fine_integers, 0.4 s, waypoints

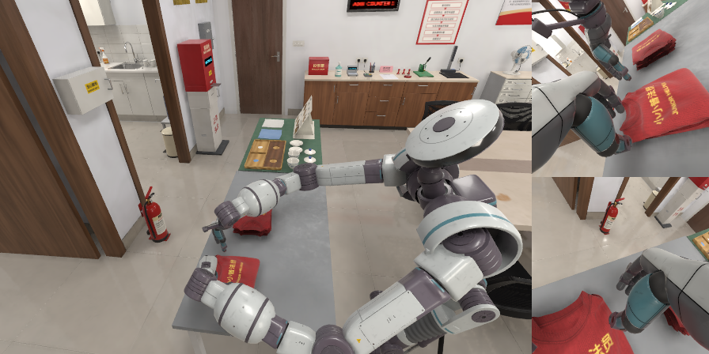R 896 -52 108, -7 14 -99, 56 -82 -15, 47, tips 21 24 153, 30 92 155, 6 92 154. L 886 133 108, 13 -21 -97, -26 94 -24, 47, tips 21 -24 153, 30 -92 155, 5 -92 155. Base. Camera 544 809 1075, 13 -82 -55, -99 -14 -2
89581,-5172,10824,-28582,-8794,414,4727,2083,2404,15325,2980,9160,15462,565,9184,15440,88643,13321,10791,-4133,29899,-3469,4723,2120,-2431,15290,3021,-9163,15467,537,-9224,15464,0,0,0

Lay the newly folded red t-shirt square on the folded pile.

88385,-4888,10042,-29235,-3608,344,5002,2182,2307,15344,2982,9322,15463,563,9330,15443,87575,12753,9875,-1018,30384,-3697,5053,2119,-2273,15289,3022,-9302,15468,538,-9279,15461,5,8,0
